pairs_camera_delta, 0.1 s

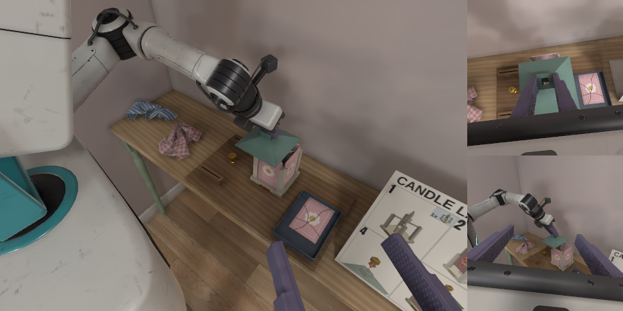R 109 99 248, -16 -67 72, 97 2 24, 128. L 93 -67 645, 39 22 89, 77 45 -45, 32. Base. Camera 1519, -4 -68 -74

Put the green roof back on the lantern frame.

R: position x=+0 y=+0 z=+0 | L: position x=+22 y=-19 z=+17 rotation rx=-0.1 ry=+0.0 rz=+0.1 grip=-6 | base forward=+0 left=+0 turn_left=+0.0
